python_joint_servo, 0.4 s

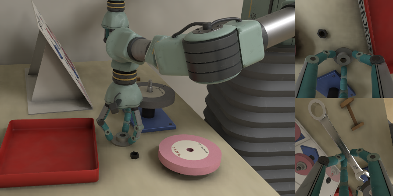R joints 86 50 -91 104 -127 105 71, 488 -271 123, 0 0 -100, -64 77 0, 9, tips 0 -5 145, 24 12 146, -5 3 145. L joints 77 29 -96 96 -132 95 50, 496 123 22, 0 0 -100, 99 17 0, 48, tips 0 32 147, 28 -16 147, -28 -16 147. Torso joints 432. Base. Camera 590 954 493, -17 -90 -40, -99 16 6
right.servo_j([1.507, 0.873, -1.593, 1.819, -2.210, 1.835, 1.248])
right.gripper.move(0.009)
right.move_thumb(0.000, -0.005, 0.145)
right.move_index(0.024, 0.012, 0.146)
right.move_middle(-0.005, 0.003, 0.145)
left.servo_j([1.342, 0.505, -1.671, 1.678, -2.302, 1.656, 0.873])
left.gripper.move(0.048)
left.move_thumb(0.000, 0.032, 0.147)
left.move_index(0.028, -0.016, 0.147)
left.move_middle(-0.028, -0.016, 0.147)
torso.move(0.432)
base.move(0.000, 0.000, 0.000)

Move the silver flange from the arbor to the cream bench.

right.servo_j([1.509, 0.873, -1.593, 1.819, -2.209, 1.837, 1.247])
right.gripper.move(0.015)
right.move_thumb(0.000, 0.015, 0.131)
right.move_index(-0.005, -0.003, 0.128)
right.move_middle(0.022, -0.013, 0.122)
left.servo_j([1.384, 0.513, -1.662, 1.708, -2.281, 1.693, 0.871])
left.gripper.move(0.055)
left.move_thumb(0.000, 0.037, 0.147)
left.move_index(0.032, -0.018, 0.147)
left.move_middle(-0.032, -0.018, 0.147)
